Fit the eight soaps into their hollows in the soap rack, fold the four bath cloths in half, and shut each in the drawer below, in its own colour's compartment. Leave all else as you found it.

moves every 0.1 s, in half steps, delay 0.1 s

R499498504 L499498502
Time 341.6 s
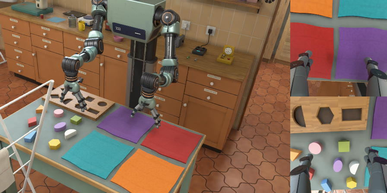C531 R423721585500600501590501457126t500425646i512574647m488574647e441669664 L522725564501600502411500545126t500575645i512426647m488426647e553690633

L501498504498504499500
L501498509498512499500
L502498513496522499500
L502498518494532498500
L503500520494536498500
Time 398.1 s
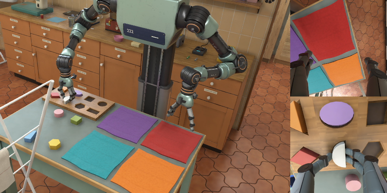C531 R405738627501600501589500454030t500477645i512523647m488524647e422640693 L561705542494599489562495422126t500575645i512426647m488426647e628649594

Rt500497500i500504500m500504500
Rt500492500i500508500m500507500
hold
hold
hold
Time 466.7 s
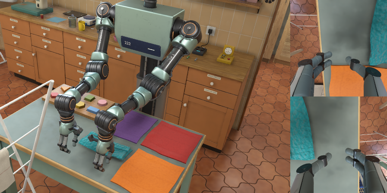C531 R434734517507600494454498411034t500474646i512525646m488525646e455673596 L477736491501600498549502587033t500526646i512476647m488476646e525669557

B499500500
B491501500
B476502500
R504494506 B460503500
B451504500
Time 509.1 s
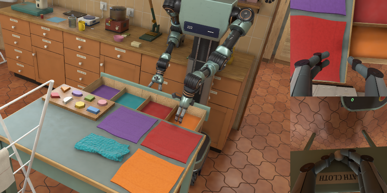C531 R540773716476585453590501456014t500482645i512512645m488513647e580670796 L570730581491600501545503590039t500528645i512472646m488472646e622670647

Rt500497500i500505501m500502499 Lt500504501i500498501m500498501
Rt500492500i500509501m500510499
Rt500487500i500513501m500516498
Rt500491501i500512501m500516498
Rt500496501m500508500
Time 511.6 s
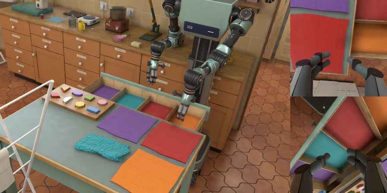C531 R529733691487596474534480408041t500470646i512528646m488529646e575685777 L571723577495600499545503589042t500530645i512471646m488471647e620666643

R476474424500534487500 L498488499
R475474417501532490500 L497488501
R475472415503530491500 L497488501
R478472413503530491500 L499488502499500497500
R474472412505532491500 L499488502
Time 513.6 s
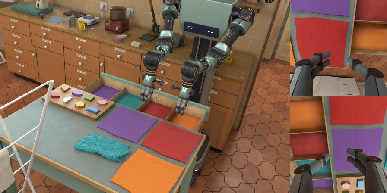C531 R524711601500600498456499410041t500470646i512528646m488529646e547663679 L569713575500600497546503589042t500530645i512471646m488471647e617662643

hold
hold
hold
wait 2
R501498504
hold
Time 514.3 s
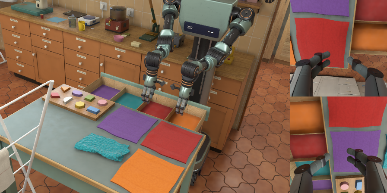C531 R525711599500600498456498410041t500470646i512528646m488529646e547661677 L569713575500600497546503589042t500530645i512471646m488471647e616662642

R501498504
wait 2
B502497500
B506488500
B513475499
B519463499
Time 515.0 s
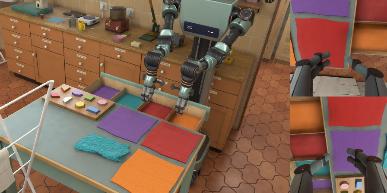C531 R523711600500600498456498410041t500470646i512528646m488529646e545661677 L568713575500600497546503589042t500530645i512471646m488471647e614662642

B524454499
B527448498
B528447498
B526450499
B523457499
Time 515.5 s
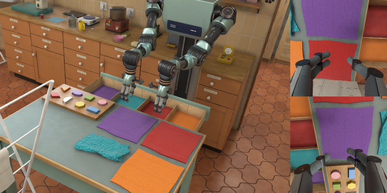C531 R493711600500600498455498411041t500470646i512528646m488529646e517661677 L537713575501600497547502588042t500530645i512471646m488471647e586661642

B518466499
B512477499
L509498503500500500500 B505490500
L509496503
hold
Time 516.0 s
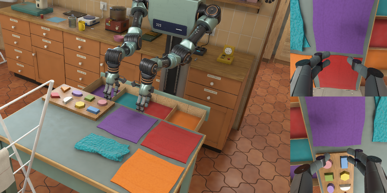C531 R474711600501600498455498411041t500470646i512528646m488529646e499662677 L518713575501600497547502588042t500530645i512471646m488471647e567662642

hold
hold
hold
hold
hold
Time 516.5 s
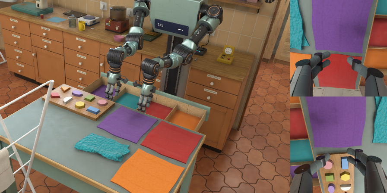C531 R476711599500600498455498411041t500470646i512528646m488529646e499661677 L520713575501600497547502588042t500530645i512471646m488471647e568661642

hold
hold
hold
R499506502e495502496 L501506503e499502496
R499520502e495516496 L499520502e499516496
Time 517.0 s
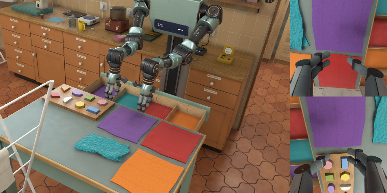C531 R476711600500600498455498411041t500470646i512528646m488529646e499662677 L520712575501600497547502588042t500530645i512471646m488471647e568662642

R499534502e497532497 L501536503e499530496
R501546503e496538499 L502544501e499538496
R501550503e496540499 L502550501e501538496
R501548504e496540499 L501548503e499538496
R501538504e497538497 L501538504e499538496
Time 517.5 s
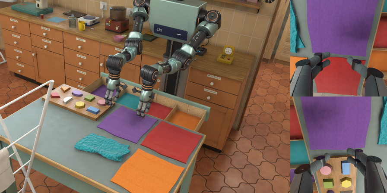C531 R476722599500600498455498411041t500470646i512528646m488529646e499671677 L520723575501600497547502588042t500530645i512471646m488471647e568671641

R501536503e497536497 L501536503e499536496
R501538503e497536497 L501538503e499536496
R501536503e497536497 L501536503e499536496
R501526503e497536497 L501526503e499536496
R501512503 L501510503
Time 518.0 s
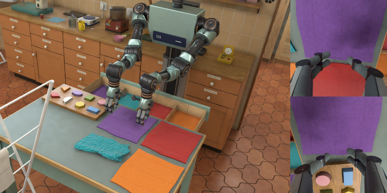C531 R475733600500600498455498411041t500470646i512528646m488529646e499682677 L520735575501600497547502588042t500530645i512471646m488471647e568682641

hold
hold
hold
hold
R501504503 L502504501
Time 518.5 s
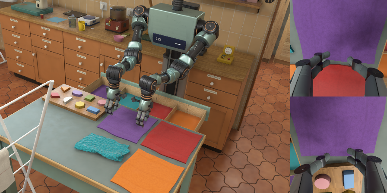C531 R476735600500600498455498411041t500470646i512528646m488529646e499685677 L520736575501600497547502588042t500530645i512471646m488471647e568685641

R501508503 L504508501
R503512503 L503512503
R503516503500502500500 L503516503500502500500
R503522503 L503522503
R502524501 L501524504500502500500
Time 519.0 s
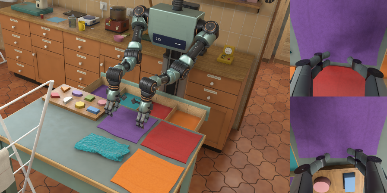C531 R476738600500600498455498411041t500470646i512528646m488529646e499685677 L520739575501600497547502588042t500530645i512471646m488471647e568685642

R501520503 L499522502
R501516503 L501518503
R503514503 L501512503
R503508503 L503510503
R503506503
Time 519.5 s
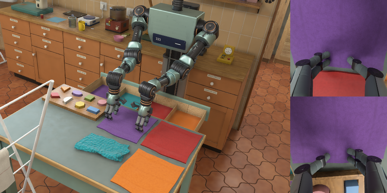C531 R476743599500600498454498411041t500470645i512528646m488529646e499685677 L520745575501600497548502588042t500530645i512471647m488471647e569686641

Lt500500501
hold
hold
Rt500504500i500496500m500495500 Lt500495500i500505500m500505500
hold
Ri500496500 Lt500495500
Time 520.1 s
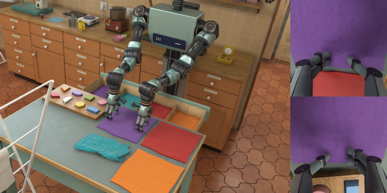C531 R476743600500600498454498411040t500471645i512528646m488528647e499685677 L520745575501600497548502588041t500529646i512471647m488472647e569685641

Rt500499500i500495500m500495500 Lt500499500i500505500m500505500
Rt500505499i500497499m500496499 Lt500494498i500504499m500504499
Rt500514496i500490497m500489497 Lt500484495i500511497m500511497
Rt500523492i500484495m500483494 Lt500475491i500517494m500517494
Rt500524491i500484495m500483494 Lt500477491i500518494m500517494
Rt500517494i500487496m500486496 Lt500486495i500514496m500513496
